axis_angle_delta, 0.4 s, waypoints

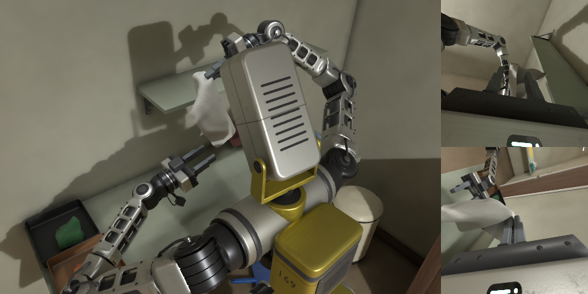R 396 -88 485, 20 88 -44, 10 43 90, 2. L 348 -31 274, -5 -97 23, 100 -5 0, 43. Base. Camera -303 468 917, 61 -52 -60, -65 -76 0

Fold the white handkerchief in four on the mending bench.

right position: 0.0 0.0 0.0; gripper: 0.0
left position: -0.2 -2.9 1.0; rotation: 0.98 -0.11 0.15 2.1
